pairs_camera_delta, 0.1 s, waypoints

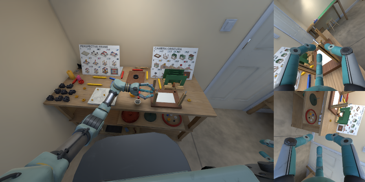R 536 234 375, -27 -9 96, 38 -92 2, 41, tips 0 -29 147, 24 14 147, -24 14 147. L 102 6 625, 99 17 2, -14 86 -50, 28, tips 0 25 147, 17 -10 145, -18 -10 146. Base. Head -6 46. Camera 605, 0 -69 -72

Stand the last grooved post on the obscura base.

R: position x=+88 y=+8 z=-37 rotation rx=+1.2 ry=+8.9 rz=+18.2 grip=+1 thumb thumb_x=+0 thumb_y=+0 thumb_z=+0 index index_x=+1 index_y=+0 index_z=+0 middle middle_x=-1 middle_y=+0 middle_z=+0 | L: position x=-96 y=-13 z=-27 rotation rx=+13.9 ry=+5.4 rz=+15.9 grip=+21 thumb thumb_x=+0 thumb_y=+9 thumb_z=+0 index index_x=+10 index_y=-6 index_z=+1 middle middle_x=-10 middle_y=-6 middle_z=+1 | base forward=+0 left=+0 turn_left=+0.1
